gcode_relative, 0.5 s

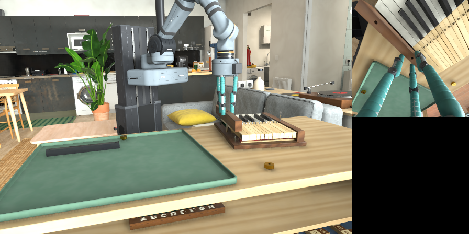R 560 -62 105, 0 0 -100, 66 75 0, 36. Base. Camera 1149 -894 303, -71 68 -21, 70 72 -4

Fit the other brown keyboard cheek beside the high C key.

G91 G1 X0.1 Y0.1 Z-3.4 A0.0 B0.0 C0.0 S27.1
